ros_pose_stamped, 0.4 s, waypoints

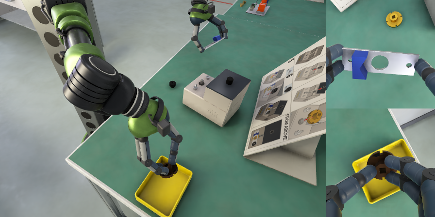R 437 -511 118, 43 -34 -84, -62 -78 0, 10, tips 0 -14 145, 12 14 146, -12 13 146. L 495 32 132, 54 -24 -80, -71 -64 -29, 90, tips 0 53 146, 12 -54 147, -12 -54 147. Base. Camera 479 -709 522, -16 65 -74, 97 24 0
right_pose: {position: {x: 0.4371, y: -0.5109, z: 0.1184}, orientation: {x: 0.904, y: -0.316, z: 0.270, w: 0.095}}
right_gripper: {position: 0.0103}
right_thumb: {thumb_x: 0.0000, thumb_y: -0.0138, thumb_z: 0.1446}
right_index: {index_x: 0.0115, index_y: 0.0138, index_z: 0.1463}
right_middle: {middle_x: -0.0115, middle_y: 0.0134, middle_z: 0.1463}
left_pose: {position: {x: 0.4948, y: 0.0323, z: 0.1316}, orientation: {x: -0.851, y: 0.422, z: -0.314, w: 0.012}}
left_gripper: {position: 0.0896}
left_thumb: {thumb_x: 0.0000, thumb_y: 0.0527, thumb_z: 0.1455}
left_index: {index_x: 0.0115, index_y: -0.0540, index_z: 0.1469}
left_middle: {middle_x: -0.0115, middle_y: -0.0540, middle_z: 0.1466}
base: {forward: 0.0000, left: 0.0000, turn_left: 0.000}

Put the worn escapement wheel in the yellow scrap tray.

right_pose: {position: {x: 0.4319, y: -0.5149, z: 0.0866}, orientation: {x: 0.901, y: -0.320, z: 0.274, w: 0.100}}
right_gripper: {position: 0.0000}
right_thumb: {thumb_x: 0.0000, thumb_y: -0.0053, thumb_z: 0.1411}
right_index: {index_x: 0.0115, index_y: 0.0067, index_z: 0.1436}
right_middle: {middle_x: -0.0115, middle_y: 0.0063, middle_z: 0.1436}
left_pose: {position: {x: 0.4950, y: 0.0326, z: 0.1317}, orientation: {x: -0.853, y: 0.420, z: -0.309, w: 0.011}}
left_gripper: {position: 0.0747}
left_thumb: {thumb_x: 0.0000, thumb_y: 0.0219, thumb_z: 0.1426}
left_index: {index_x: 0.0115, index_y: -0.0290, index_z: 0.1460}
left_middle: {middle_x: -0.0115, middle_y: -0.0270, middle_z: 0.1457}
base: {forward: 0.0000, left: -0.0002, turn_left: 0.000}
